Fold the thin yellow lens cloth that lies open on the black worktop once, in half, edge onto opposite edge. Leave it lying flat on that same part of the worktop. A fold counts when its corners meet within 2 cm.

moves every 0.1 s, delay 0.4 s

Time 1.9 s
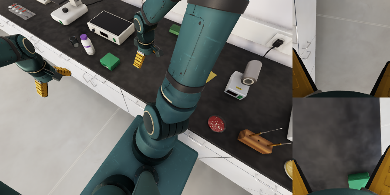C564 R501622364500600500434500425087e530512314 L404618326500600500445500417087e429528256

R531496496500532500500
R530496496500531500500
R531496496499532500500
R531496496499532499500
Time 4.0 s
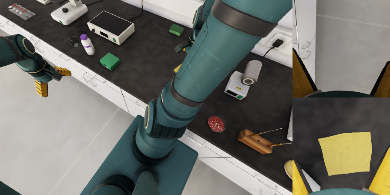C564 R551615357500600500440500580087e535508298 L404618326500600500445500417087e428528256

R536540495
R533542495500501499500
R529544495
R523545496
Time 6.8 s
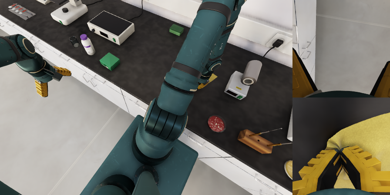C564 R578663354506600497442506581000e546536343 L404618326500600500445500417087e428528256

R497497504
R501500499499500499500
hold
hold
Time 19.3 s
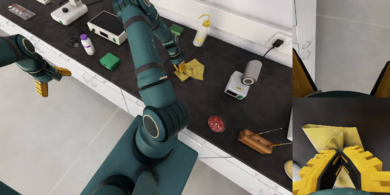C564 R556662381546584471460549578009e490558360 L404618326500600500445500417087e428528256

R496468495501500502500
R498463490506499510500
R500463485510498518500e540440466
R503468481513497523500
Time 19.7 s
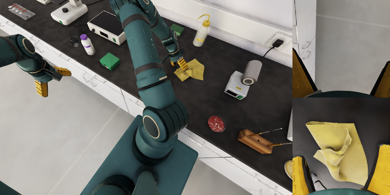C564 R553657383546584471460549578086e488555358 L404618326500600500445500417087e429528256

R503474479513497523500
R504479480512497522500
R504482481511497520500
R503488487507498513500
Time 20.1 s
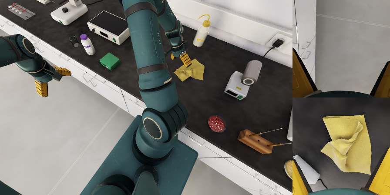C564 R552643379535591479453536580087e496536347 L404618326500600500445500417087e429529256

R501495495503500505500
R499500500
hold
R501500500500500500460
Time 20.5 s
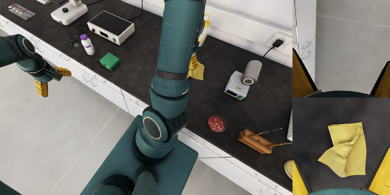C564 R554633370504600498442505582087e523518328 L404618326500600500445500417087e428529256

R511503499500503500460
R523506499500507500460
R537510499499511500500
R547513499500514500460
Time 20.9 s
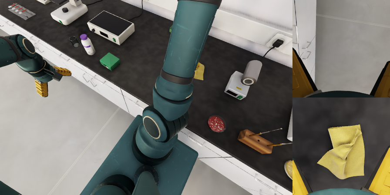C564 R554632369500600500442500582087e527516325 L404618326500600500444500417087e429528256

R550516498500515500471
R550519498500516500500
R546525498500518500500
R539530499500518500500
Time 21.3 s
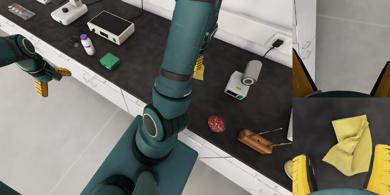C564 R563634369500600500450500587060e527520330 L404618326500600500445500417087e429528256

R528536499500516499500
R516539499501512499500
R506538499501507499500
R501533500
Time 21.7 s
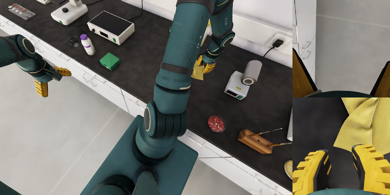C564 R583643368499600500472500596032e533531343 L404618326500600500445500417087e428528256

R499524501
R499515500500500500500
R499507499
R499503500
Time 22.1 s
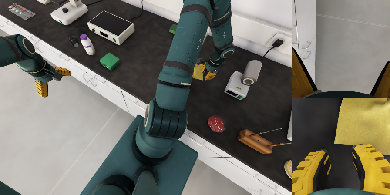C564 R592658368500600500490500599032e540545352 L404618326500600500445500417087e428528256

hold
hold
R499502499500500500468
hold
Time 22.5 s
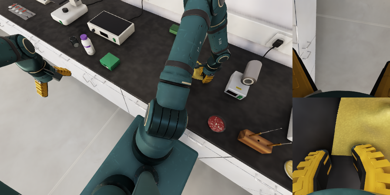C564 R592665368500600500490500599032e542550355 L404618326500600500445500417087e429528256

hold
hold
hold
hold
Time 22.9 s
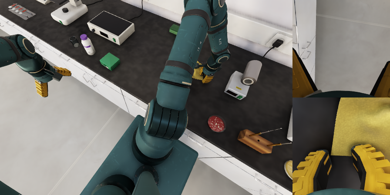C564 R592665368500600501490499600031e542549355 L404618326500600500445500417087e429529256

hold
R500498502497500498500
R499494505495500495500
R497489510492500491500
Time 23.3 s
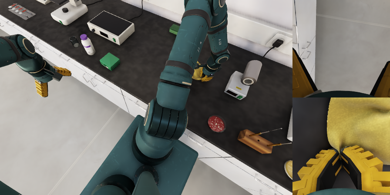C564 R591666368500600501490499600000e542549355 L404618326500600500445500417087e429528256

R497485513490501488500
R497481519489501488500
R496479525489501490500
R496479528490502492500
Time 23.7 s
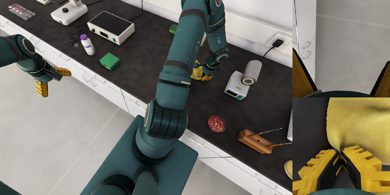C564 R591665369503600497490503599000e539550356 L404618326500600500445500417087e428528256

R496481531490502493500
R496486534490502494500
R496493535490502495500
R497503535489503497500
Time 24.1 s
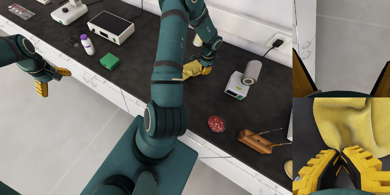C564 R590657376518597483493519598000e523554361 L404618326500600500445500417087e429528256

R498511534489503498500
R498519529490502499500
R498522524491502499500
R498521517494502500500
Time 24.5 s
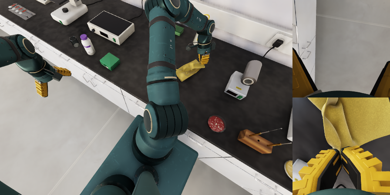C564 R588651390526591469498533594000e514564366 L404618326500600500445500417087e429528256

R498518513
R499511507
R500504503
hold
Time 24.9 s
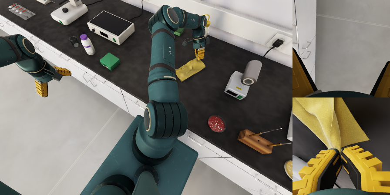C564 R587657402526585454503547588000e519582371 L404618326500600500445500417087e429528256

hold
hold
hold
hold
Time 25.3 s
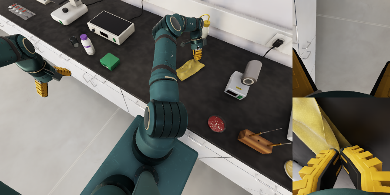C564 R587662406525584452503549587000e522589371 L404618326500600500445500417087e428528256

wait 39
R500499500500500500540
R499497501500500500540
R498495503500500500540
R498493505500500500540
R497489507500500500540
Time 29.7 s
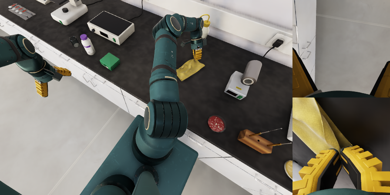C564 R587662406525584452503549587000e522589371 L404618326500600500445500417087e428528256

R495485506500500500540e496496500
R490480498500500500540
R485475489501499500530
R480469481504495503500
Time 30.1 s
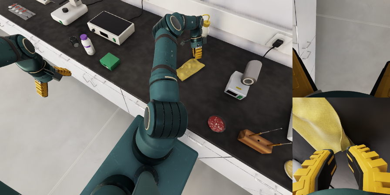C564 R586660408525584452503549587029e522588371 L404618326500600500445500417087e429528256

R475467475507490507500
R472470470510485511500
R471475467512483513500
R470480465512482513500
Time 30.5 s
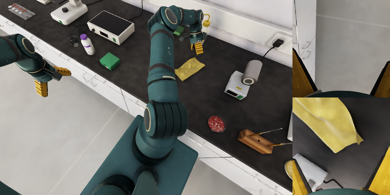C564 R581650406526585454502547588087e517581371 L404618326500600500445500417087e429528256

R469483462512482513500e503434456
R470487462512483513500e513441453
R472489463511484512500
R475491466510486511500
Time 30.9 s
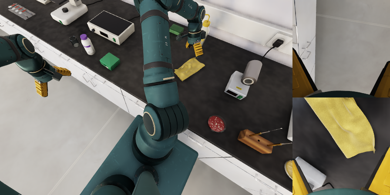C564 R569639393519594473476531592087e506553361 L404618326500600500445500417087e429528256

R479493472508488509500
R487496483505493506500
hold
hold
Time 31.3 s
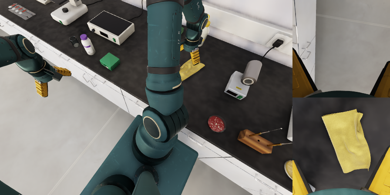C564 R557634377506600494450509586087e511527341 L404618326500600500445500417087e428529256

hold
R496505508
R492510517
R486517527
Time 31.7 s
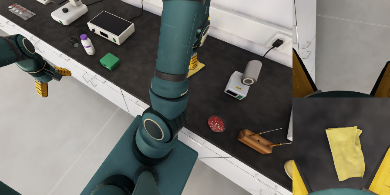C564 R552632371500600500442500582087e519518329 L404618326500600500445500417087e428528256

R483521532
R485519529
R489514521
R494507511
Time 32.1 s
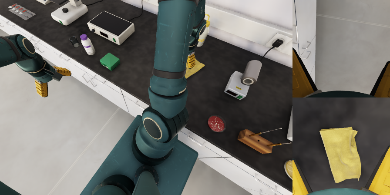C564 R550635376500600500442500582087e517520332 L404618326500600500445500417087e429528256

hold
hold
hold
R508508492497500497473
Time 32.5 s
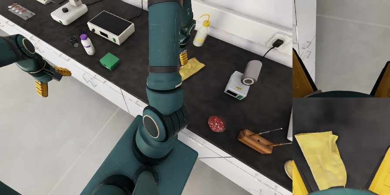C564 R545642386500600500442500582087e511529343 L404618326500600500445500417087e429528256

R516517484493500495500
R521530480490500493500
R522539481490500493500
R515536487494500495500
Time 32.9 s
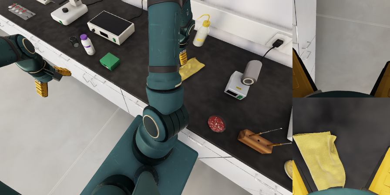C564 R545642387500600500442500582087e511529343 L404618326500600500445500417087e428528256

R507527494
R502515498
hold
hold
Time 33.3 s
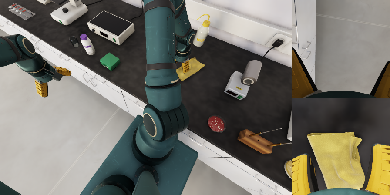C564 R553656379509599486443516581062e509539352 L404618326500600500445500417087e429528256

hold
R503504499
R505508499501500501500
R504509499
R502507499
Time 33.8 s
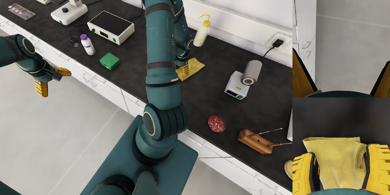C564 R554661378510598486443517580061e509544356 L404618326500600500445500417087e429528256

hold
R499502499
R497502498
R495502495
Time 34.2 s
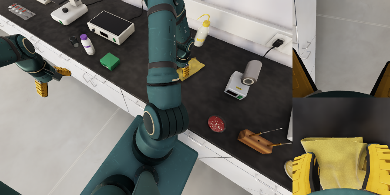C564 R555664378509599487443516581061e512546357 L404618326500600500445500417087e428528256

R494502494
R495502495
R497502497
hold
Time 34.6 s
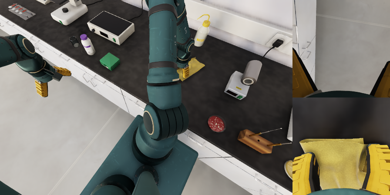C564 R555664377509599487443515581061e512546357 L404618326500600500445500417087e428528256

hold
hold
R499495499
R499487499
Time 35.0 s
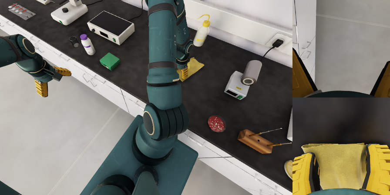C564 R553664376509599488443515581061e512545356 L404618326500600500445500417087e428528256

R500477500
R501468500
R500461500501500501500e494474478
R498459499503500502500
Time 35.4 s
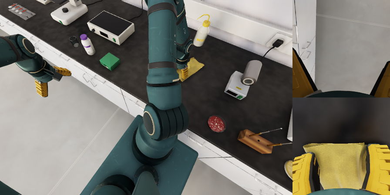C564 R553663375509599487443516581061e511544356 L404618326500600500445500417087e428528256

R496458499506500504500
R494459498507500505500
R494464497506500505500
R495470498505500504500
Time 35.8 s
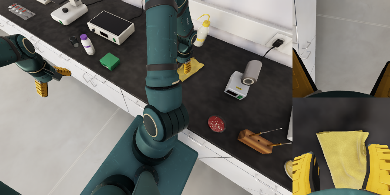C564 R553649375508599488443514581061e509535349 L404618326500600500445500417087e429528256

R497482499503500503500
hold
hold
hold
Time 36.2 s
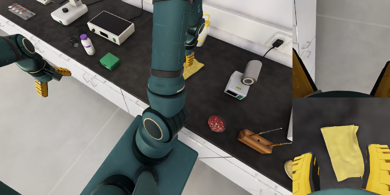C564 R551633374502600498442503582061e514521334 L404618326500600500445500417087e428528256

hold
hold
hold
hold
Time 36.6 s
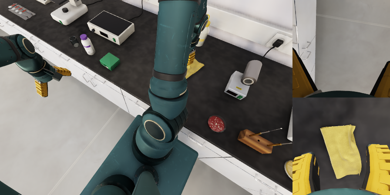C564 R550630374500600500442500582061e517518329 L404618326500600500445500417087e429528256

hold
hold
hold
hold
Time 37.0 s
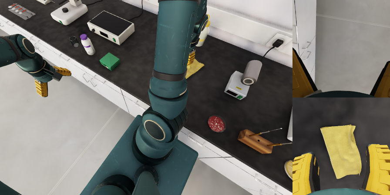C564 R550630374500600500442500582061e517518329 L404618326500600500445500417087e429528256

hold
hold
hold
hold
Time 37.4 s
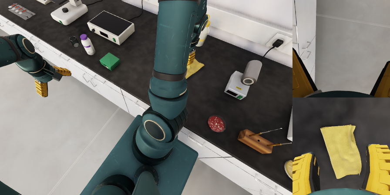C564 R550630374500600500442500582061e517518329 L404618326500600500445500417087e429528256

done
